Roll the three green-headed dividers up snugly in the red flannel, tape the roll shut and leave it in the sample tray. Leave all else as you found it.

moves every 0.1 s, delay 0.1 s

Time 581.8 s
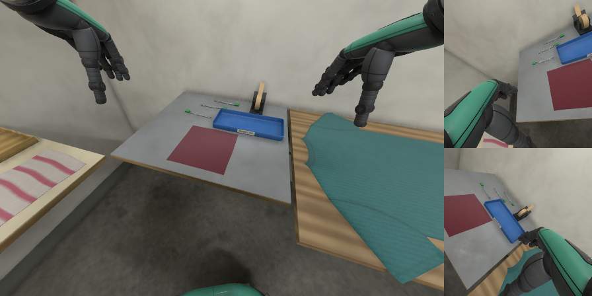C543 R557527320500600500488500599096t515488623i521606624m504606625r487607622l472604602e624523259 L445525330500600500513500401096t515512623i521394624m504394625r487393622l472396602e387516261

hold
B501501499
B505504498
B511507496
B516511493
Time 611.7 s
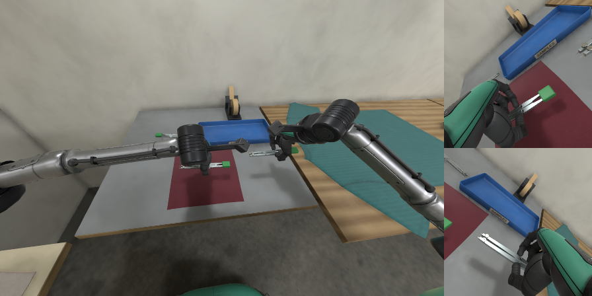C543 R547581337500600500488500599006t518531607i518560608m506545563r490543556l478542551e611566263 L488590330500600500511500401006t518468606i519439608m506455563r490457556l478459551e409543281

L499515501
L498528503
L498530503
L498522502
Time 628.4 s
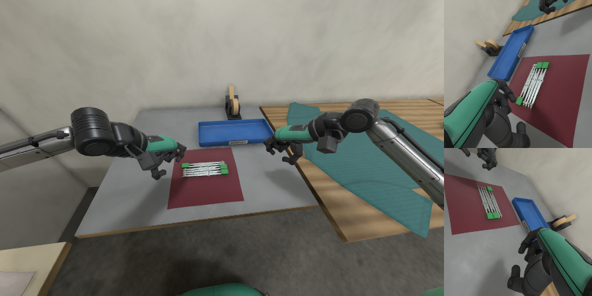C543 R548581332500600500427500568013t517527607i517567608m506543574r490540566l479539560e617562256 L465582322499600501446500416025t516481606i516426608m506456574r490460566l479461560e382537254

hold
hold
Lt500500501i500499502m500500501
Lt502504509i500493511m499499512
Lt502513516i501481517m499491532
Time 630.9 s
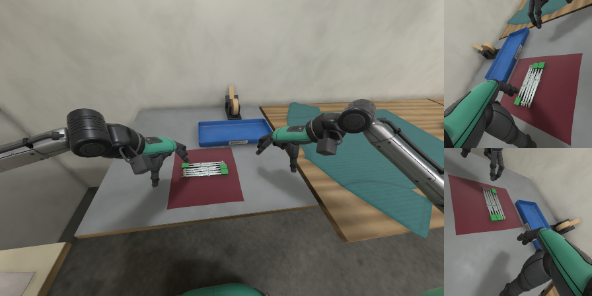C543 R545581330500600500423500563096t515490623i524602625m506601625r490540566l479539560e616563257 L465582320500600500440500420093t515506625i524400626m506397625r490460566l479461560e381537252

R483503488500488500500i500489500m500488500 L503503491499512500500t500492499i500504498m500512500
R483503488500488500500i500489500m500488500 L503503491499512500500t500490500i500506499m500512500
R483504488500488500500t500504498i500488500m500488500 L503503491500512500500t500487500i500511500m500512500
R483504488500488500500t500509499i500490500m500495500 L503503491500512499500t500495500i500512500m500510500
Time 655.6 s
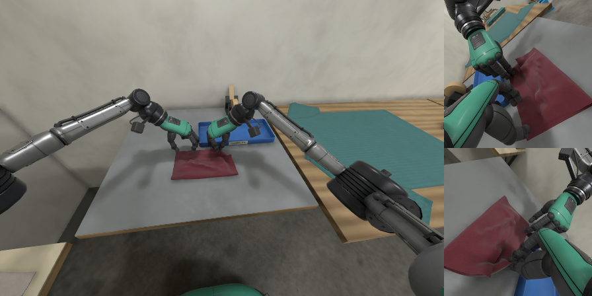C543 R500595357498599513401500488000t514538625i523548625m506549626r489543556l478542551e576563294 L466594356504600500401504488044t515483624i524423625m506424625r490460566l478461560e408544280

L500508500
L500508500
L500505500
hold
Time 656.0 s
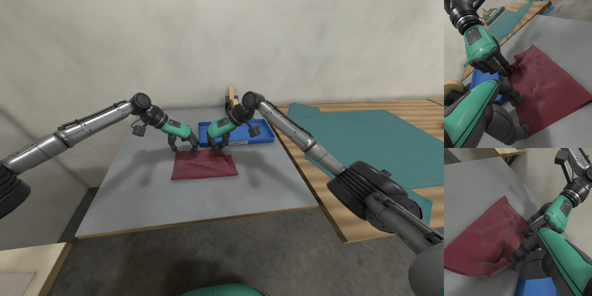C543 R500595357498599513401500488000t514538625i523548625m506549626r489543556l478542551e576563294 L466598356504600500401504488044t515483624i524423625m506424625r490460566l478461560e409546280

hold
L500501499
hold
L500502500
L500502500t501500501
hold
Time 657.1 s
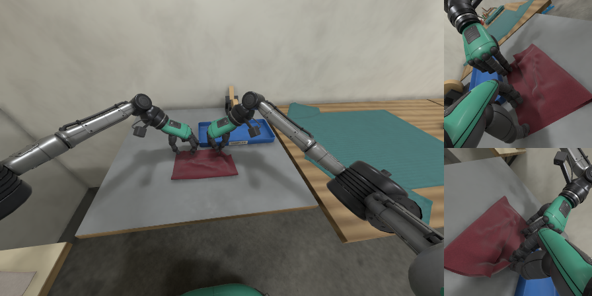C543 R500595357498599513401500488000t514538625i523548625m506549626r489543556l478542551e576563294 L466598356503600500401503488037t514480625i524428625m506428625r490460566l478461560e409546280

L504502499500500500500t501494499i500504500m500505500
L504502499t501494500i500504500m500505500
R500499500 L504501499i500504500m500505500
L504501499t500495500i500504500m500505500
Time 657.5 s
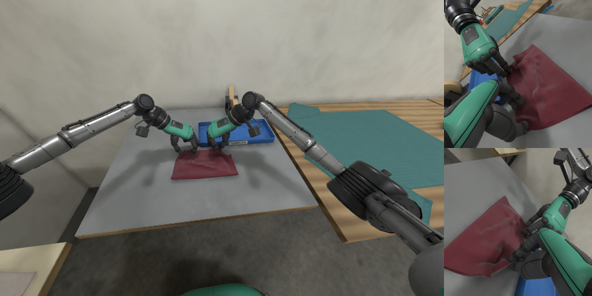C543 R500595357498599513401500488000t514538625i523548625m506549626r489543556l478542551e576563294 L468598356502600500401502488028t515476625i524432625m506434625r490460566l478461560e410546281

L504502499t500494500i500504500m500505500
L504502499t500494500i500504500m500505500
L504502498t500494500i500505500m500505500
L504502499t501492499i500505500m500505500
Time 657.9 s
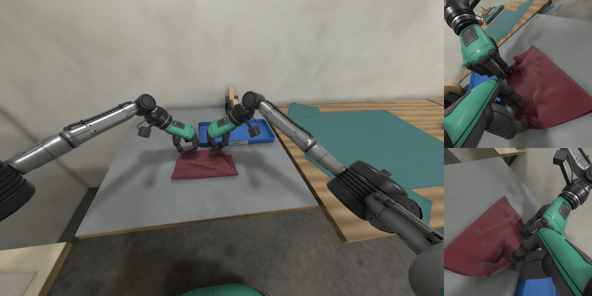C543 R500594357498599513401500488000t514538625i523548625m506549626r489543556l478542551e576563294 L469598356502600500401503488018t514472625i524438625m506441626r490460566l478461560e410546281

L504502499t501492499i500505500m500506500
L504502499t501492499i500505500m500506500
L504501499i500505500m500506500
L504501499t500495500i500505500m500506500
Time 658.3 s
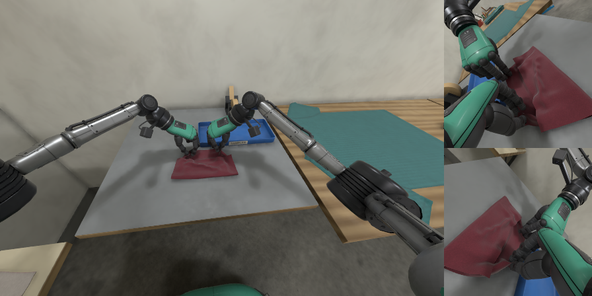C543 R500595357498599513401500488000t514538625i523548625m506549626r489543556l478542551e576563294 L471598355503600500401503488003t515464624i524444625m506448626r490460566l478461560e411546281

L503502499t500495500i500505500
Lt500494500i500505500
Lt500492499i499506499
Lt500491499m500503499
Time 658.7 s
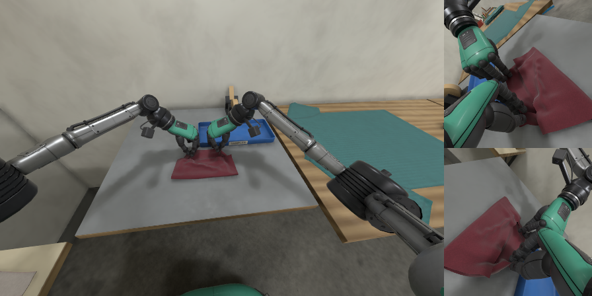C543 R500594357498599513401500488000t514538625i523548625m506549626r489543556l478542551e576563294 L472598355503600500401503488000t515463626i524450626m507451627r490460566l478461560e411546281

L501502499t501491497i499502499m499505497l500500499
Lt501485495i498504498m499507496r500500498l501500498
L500502500t502480492i498507497m499510494r500500497l501500497
Lt502479493r500500497
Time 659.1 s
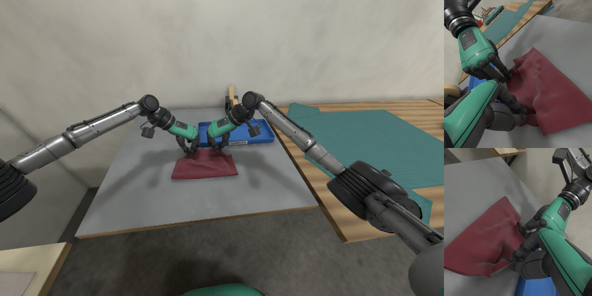C543 R500595357498599513401500488000t514538625i523548625m506549626r489543556l478542551e576563294 L472598355503600500401503488000t514462626i523453625m507451626r490460565l479461558e411546281

Lr500500497l501500497
Lm497509495r500500497
L500497497503500501500r500500497l500500498
L501492495507500502500r500500497l500500498
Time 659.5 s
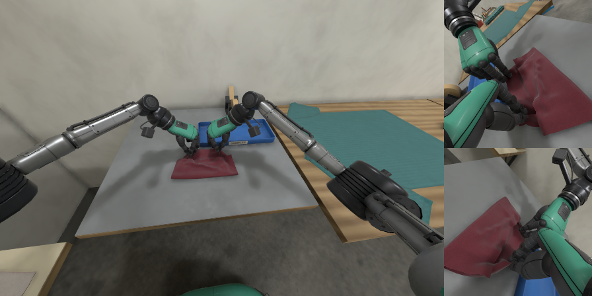C543 R500595357498599513401500488000t514538625i523548625m506549626r489543556l478542551e576563294 L472598355502600502401502488000t515461626i523457623m508451627r490460560l479461555e410546281

L500488494509499503500l500500498
L501487493509499503500r500499497l500499498
L501491495506500502500l500499498
hold
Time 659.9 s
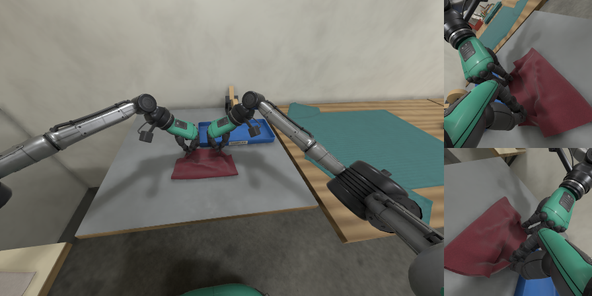C543 R500594357498599513401500488000t514538625i523548625m506549626r489543556l478542551e576563294 L472593353498599513401500488000t514461625i523456623m507451626r490459558l479460552e405544278

Lr500499499l500499499
L500500500
Lr499498499
hold
hold
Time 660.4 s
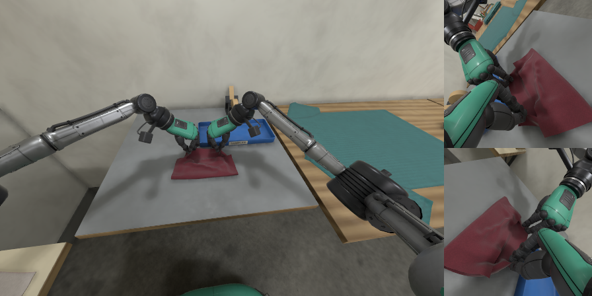C543 R500594357498599513401500488000t514538625i523548625m506549626r489543556l478542551e576563294 L472593353498599513401500488000t514461625i523456623m507451626r490457556l478459551e404544277

hold
R501496494508500501500 L500497494508500501500
R502493488515500502500 L501493488515500502500
R502492483519500503500 L501491483519500502500
R502493483519500503500 L502492483519500502500
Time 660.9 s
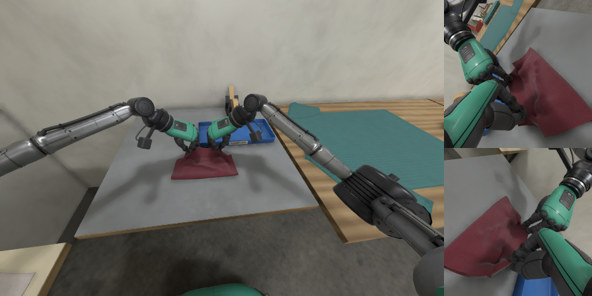C543 R501593355497597524401500488000t514538625i523548625m506549626r489543556l478542551e581564291 L472592351496597523401499488000t514461625i523456623m507451626r490457556l478459551e399543273

R502496484518500503500 L502496484518500502500e480496480
R502498485517500503500 L502499485518500502500e483497481
R502501485517500502500 L502500485518500502500
R502502484517500502500 L502502484517500501500
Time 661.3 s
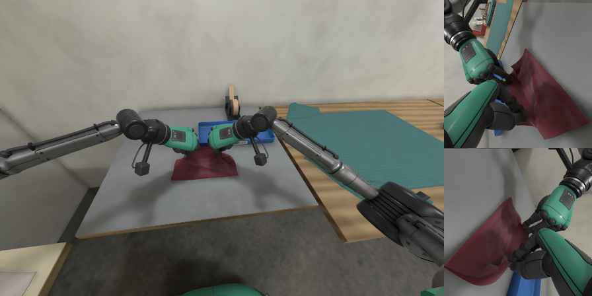C543 R501591349493586551401500488000t514538625i523549625m506549626r489543556l478542551e594568281 L473590345493585551401499487000t514461626i523456623m507451626r490457556l478459551e389542263

R502504484517500502500 L502504485516500501500
R502506484516500503500 L502507485516500502500
R502509485514500502500 L502508485515500502500
R501509487512500502500 L502508487512500502500
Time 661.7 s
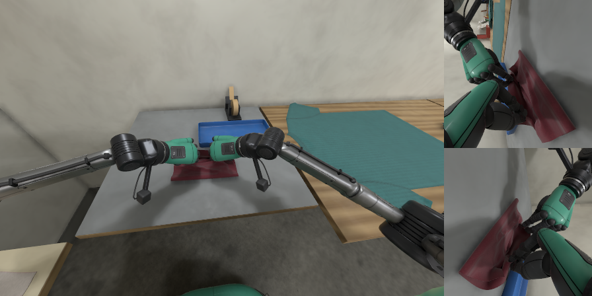C543 R502592344492573568401500488000t514538625i523549625m506549626r489543556l478542551e600571274 L473591340491573568401500487000t514461626i523456623m507451626r490457556l478459551e386546258

R500506491507499501500 L501506492507500501500
hold
hold
hold
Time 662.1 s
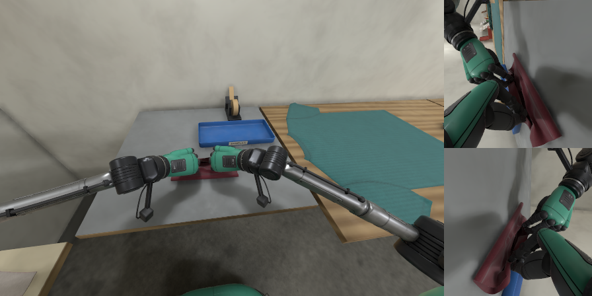C543 R502594341490565576401500487000t514538625i523549625m506549626r489543556l478542551e603572268 L474593337490565576401500487000t514461626i523456623m507451626r490457556l478459551e385550254

hold
hold
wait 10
R502500500 L499499499i499502499
R503500499t502514495i499497499m500496497r500499501l501499501 L498499498t502486495i500498501m499504497r500500501l500500501
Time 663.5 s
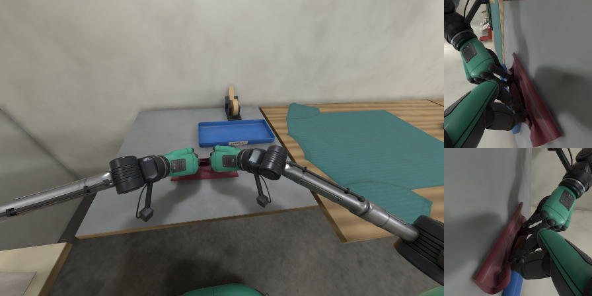C543 R502594341490565576401500487000t514538625i523549625m506549626r489543556l478542551e603572268 L474593337490565576401500487000t514461626i523456623m507451626r490457556l478459551e385550254

R503500498498500500500t502501498i501508501m501507499r500498504l501498503 L497499497498500500500t501499498i502489503m500493499r500501504l501501503
R503499497495500499500t501490499i501516501m501517500r500499506l501497506 L497500497495501499500t501511499i502482503m500484500r500502508l501502507
R503499497493500499500t501487500i501517500m500517500r500498508l501498506 L498500497493500499500t500514499i501482501m499483499r500501505l500501504
R503500497492500499500t500488500i500511498l500499504 L498500496492500499500i500486499m499488500
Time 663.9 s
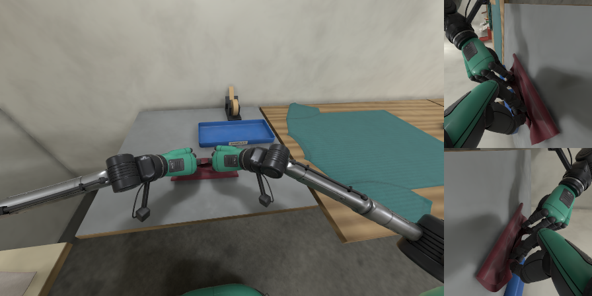C543 R504595340490569572401500487016t515531624i524561626m507563626r490541562l479539557e604571269 L473593335491569572401500488015t515469624i525441626m507437625r490459563l478460557e384548253

R503500496490500499500t500495500i500506499l500500503 L498499495490500499500i499492499m500495500r500500502l500500502
R504499495489500498500r500500502 L497499494489500499500m500499500
R504499495487500498500 L498500494487500499500r500500502
R504499495486500498500 L498500494486500498500r500500502l501500501
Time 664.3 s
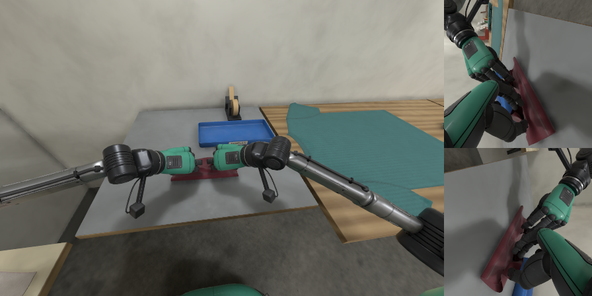C543 R505595337492579560401500487026t515526624i524567625m506568626r490540566l479539560e603569272 L472593333492579560401500488026t515474624i524433625m506432625r490459565l478460559e384544255

R503500494486500498500 L498499494486500498500
R503499494486500498500 L498498494485500499500r500501501
R503494496484500498500 L498494495484500499500
R503489499482500497500 L498489497483500498500e504490510
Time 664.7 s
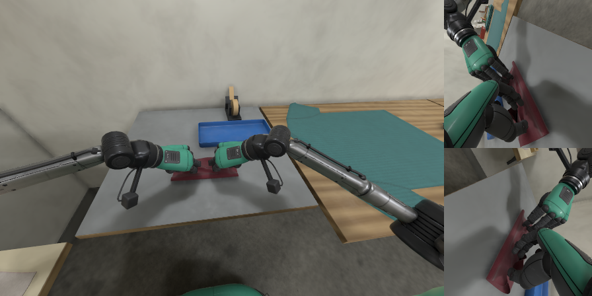C543 R506595335494589545401500487026t515526624i524567625m506568626r490540566l479539560e602567274 L471593330494589545401500488027t515474624i524433625m506432625r490460566l479461559e384542256

R503486500482500497500 L498486499482500497500e505490512
R503485500483500498500 L497485500483500498500
R502490500489500498500 L498490500489500499500
L500495500
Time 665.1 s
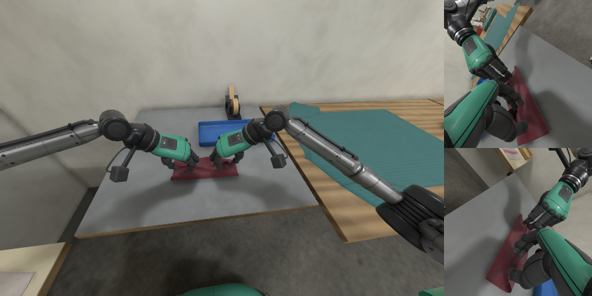C543 R508589333497598522401499488026t515526624i524567625m506568626r490540566l479539560e598565280 L470588328497597522401500488027t515474624i524433625m506432625r490460566l479461559e386538260

L500499499499500500500
R500500500
hold
hold
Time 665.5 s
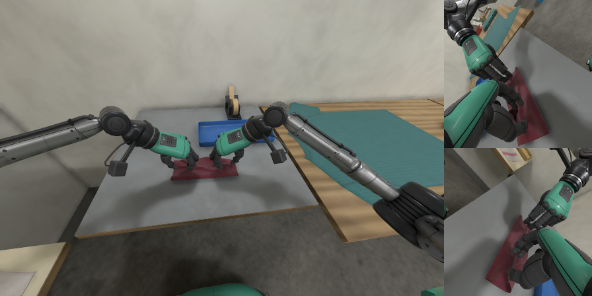C543 R508589333498598520401500487026t515526624i524567625m506568626r490540566l479539560e596564282 L470587328497598521401500488027t515474624i524433625m506432625r490460566l479461559e387538261

hold
R498494509495500500500t500502500i500499500m500498500 L500494509495500499500t500496500i500503500m500503500
R496489518489500499500t501507499i499497500m500496499r500500498l500500499 L500490519489500499500m500501500
R494490525487500498500t500502500i500499500m500499500r500500499l501500500 L500490525487500499500t500499500m500501500
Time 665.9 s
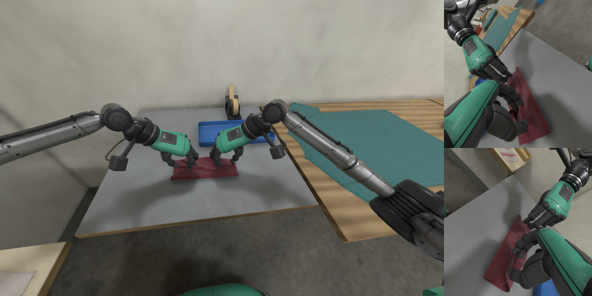C543 R507587337498599513401500488022t515528624i524566625m506566625r490540566l479539560e592563286 L470585332498599513401500488022t515472624i524435625m506434625r490460566l479461559e390538266

R494495526489500498500t500506499i500497499m500497499l500500499 L500495526489500499500t500499500i500502500m500501500
R493498526491500499500t499499500i500499500m500499500r500500501l500500501 L500498527491500499500t501494499i500504499m500504499r500500498l500500499
R492500526492500499500t500503499i500498500m500498499r500501500l500501500 L501501527492500499500t501500500i500501500m501500500r501500500l500501500
R492503527492500499500t500498501i500500501m500501501r500500501l501500500 L502503528492500499500t500495499i500502499m500502499r500500499
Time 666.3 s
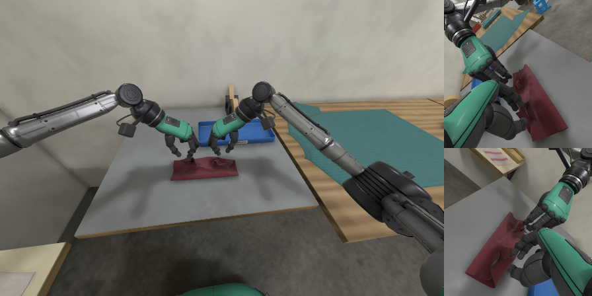C543 R504586347500600498401499487017t515531624i524564625m506564625r490540566l478539560e580560294 L470584342500600498401500488016t516468624i524438625m506436624r490460565l479461559e400539275

R492504526493500499500 L501504526492500499500t499502501i500498501m500500501r500500501l500500501e529498521
R495502516496500499500i500501500 L501502517m500500501
Rt500499500 Lt500503501
R500499499 Li500499500
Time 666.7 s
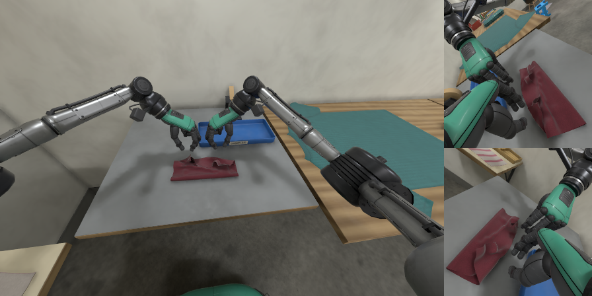C543 R502587353501600491401500487020t515530625i524564625m506565626r490540566l479539559e572556298 L471586349501600491401500488019t515470624i524436626m506436625r490460566l478461560e408539281

hold
hold
hold
R502500493501500500500t500495500i500505500m500505499 L502501497t500505500i500495500m500495500
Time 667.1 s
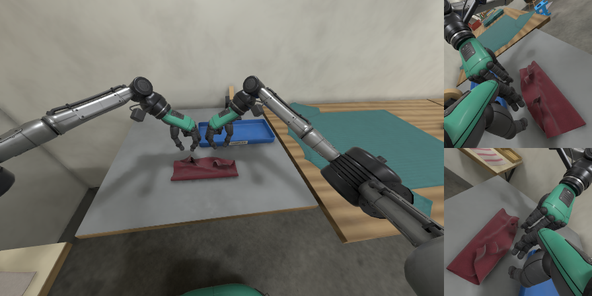C543 R502587354501600491401500487020t515529624i524564625m506565626r490540566l479539559e572557298 L471586349501600491401500488020t515470624i524436626m507436625r490460566l478461560e408539281

R505500486502500500500t500489500i500511500m500510499 L503502493502500500500t500507500i500493500m500493500
R506500483502500501500t500489500i500511500m500510500 L504502492t500506500
R505500483502500501500 L504501492503500500500
R505501483502500500500m500503500 L504502493
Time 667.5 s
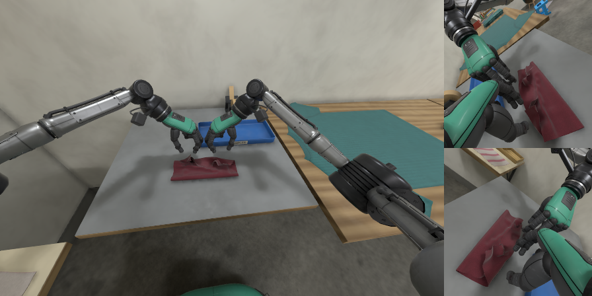C543 R504587349500600494401500487041t515519624i524575625m506575625r490540566l479539559e577559296 L472586347501600493401500488033t515477625i524429626m507429625r490460566l478461560e406539280

R505501483502500500500 L503502493502500500500
R505501483502500500500e517503491 L503502493503500501500
R505501484502500501500 L504502492
R505502485502500501500 L504502493502500500500
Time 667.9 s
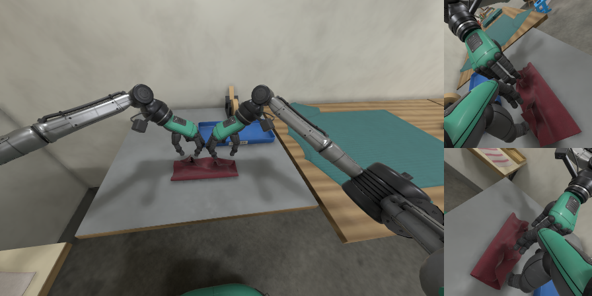C543 R506588341500600498401500487044t515517624i524576625m506576625r490540566l479539559e585562291 L474588344500600498401500488033t515477625i524429626m507429625r490460566l478461560e403540277

R504503487 L503503494
R503506491501500500500 L502505496501500500500
R501508496 L502507497501500500500
R501509498 L501508498
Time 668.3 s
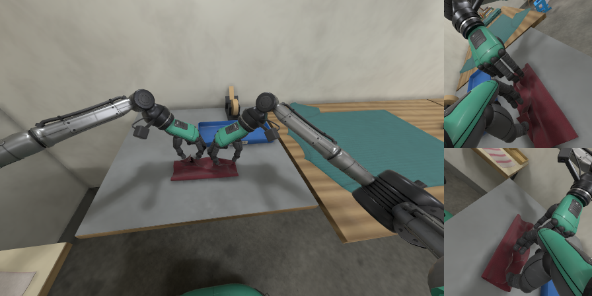C543 R507590337500600500401500488044t515517624i524576625m506576625r490540566l479539559e589563288 L475590342500600499401500488034t515477625i524429626m507429625r490460566l478461560e401541276

R500510499 L500509498
R500510500 L500509499
R500510500 L501508499
L501505499
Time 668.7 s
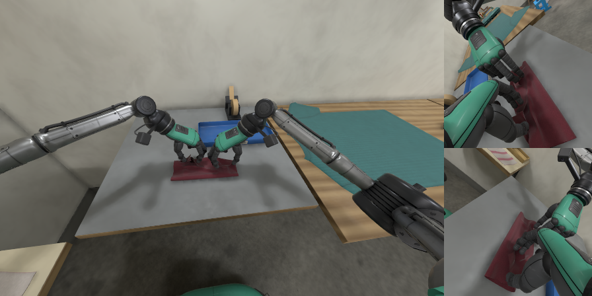C543 R507594337500600500401500488044t515517624i524576625m506576625r490540566l479539559e589565287 L475593342500600500401500488034t515477625i524429626m507429625r490460566l478461560e401542276

R500502499
hold
L500499500
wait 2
L500499500
hold
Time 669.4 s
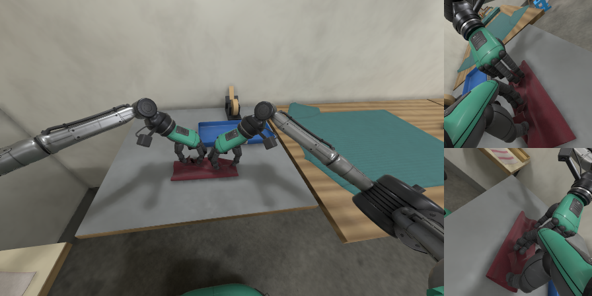C543 R507595337500600500401500487044t515517624i524576625m506576625r490540566l479539559e589565287 L475594342500600500401500488034t515477625i524429626m507429625r490460566l478461560e401543276

L500499500
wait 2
R500500500t500506500i500495500m500495500 Lt500494500i500507500m500505500
hold
Rt500506500i500495500m500495500 Lt500494500i500507500m500505500
Rt500504500i500495500m500495500 Lt500495500i500507500m500505500
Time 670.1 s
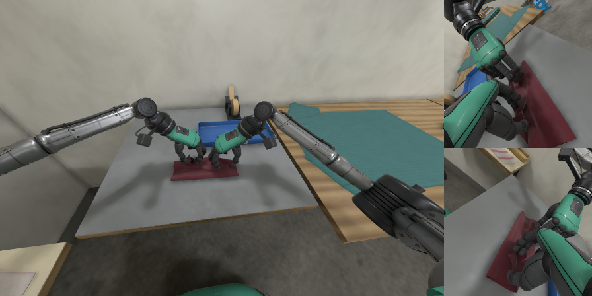C543 R507595337500600500401500487035t515522624i524572625m506572625r490540566l479539559e589565287 L475594342500600500401500488023t515472625i524435626m507433625r490460566l478461560e402543276

Rt500504500i500495500m500495500 Lt500496500i500507500m500505500
Rt500504500i500495500m500495500 Lt500496500i500507500m500505500
Rt500504500i500495500m500495500 Lt500495500i500507499m500505500
Rt500505500i500495500m500495500 Lt500495500i500507499m500505500
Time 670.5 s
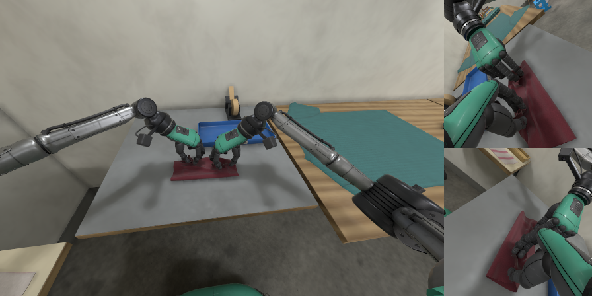C543 R507595337500600500401500487022t515528625i524565625m506565625r490540566l479539559e589565287 L475594342500600500401500488009t515466625i524444626m507440626r490460566l478461560e402543276

Rt500505500i500495500m500495500 Lt500495500i500506500m500506500
Rt500505500i500495500m500495500 Lt500495500i500505500m500506500
Rt500505500i500495500m500495500 Lt500495500i500505499m500506500
Rt500505500i500494500m500495500 Lt500494500m500506500
